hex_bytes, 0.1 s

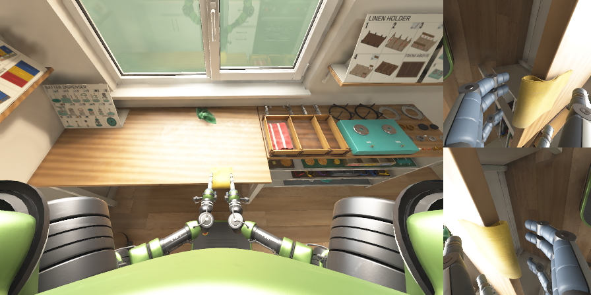R 48 890 251, -12 80 59, -7 58 -81, 101, tips 0 -97 132, 12 21 147, -12 21 147. L -52 887 254, 13 80 59, -7 -59 81, 101, tips 0 97 133, 12 -21 147, -12 -21 147. Base. Head 0 58. Camera 1645, 0 85 53, 100 0 0

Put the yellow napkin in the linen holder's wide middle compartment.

8027B68388008008003368008008008008008008008008007FA83F82A80080080032F800800800800800800800800800800800800800800
